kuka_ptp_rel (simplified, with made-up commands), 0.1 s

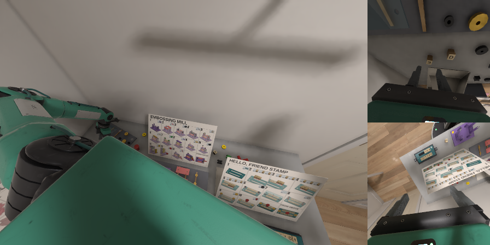R joints 48 77 -25 126 -83 115 -134, 407 -409 494, 0 0 -100, 0 100 0, 110. L joints 41 83 -94 76 84 -68 162, 225 742 81, -52 14 -84, -27 -96 0, 40. Torso joints 840. Base. Head 29 52. Camera 120 37 824, 54 30 -78, 48 -88 0

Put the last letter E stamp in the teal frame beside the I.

L: PTP_REL {A1 -0.26, A2 -0.27, A3 -0.10, A4 -0.37, A5 0.10, A6 0.36, A7 -0.06}
